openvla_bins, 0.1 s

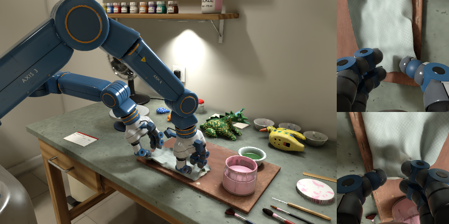R 72 159 783, 17 87 47, 70 -44 56, 17, tips 0 -20 115, 15 20 117, -15 20 117. L -59 122 876, 48 81 33, -58 58 -58, 19, tips 0 21 115, 15 -22 117, -15 -20 117. Camera 491, -1 -93 -37

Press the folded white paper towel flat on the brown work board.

128 131 130 128 128 128 31 128 129 127 128 126 127 128 127 127 128 131 129 128 128 128 22 128 127 127 128 129 128 128 129 127
